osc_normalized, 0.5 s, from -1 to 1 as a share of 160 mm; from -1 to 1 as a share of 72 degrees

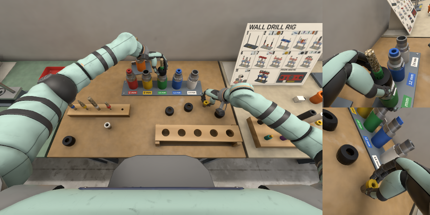R 445 -228 837, 0 0 -100, 87 50 0, 17, tips 13 24 105, 19 53 105, 5 55 105. L 577 -6 926, -30 -36 -88, -76 64 0, 38, tips 14 -11 104, 21 -61 105, 5 -62 105. Base. Head 0 56. Camera 107 -3 1395, 48 0 -87, 0 -100 0

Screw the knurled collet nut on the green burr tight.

[0.000, 0.000, 0.000, 0.000, 0.000, 0.000, 0.94, 0.000, 0.000, 0.000, 0.000, 0.000, 0.000, 0.000, 0.000, 0.000, -0.002, -0.006, -0.002, 0.000, 0.000, 0.000, 0.42, -0.008, 0.004, -0.003, 0.000, 0.000, 0.000, 0.000, 0.000, 0.000, 0.000, 0.000, 0.000, 0.000, 0.000]
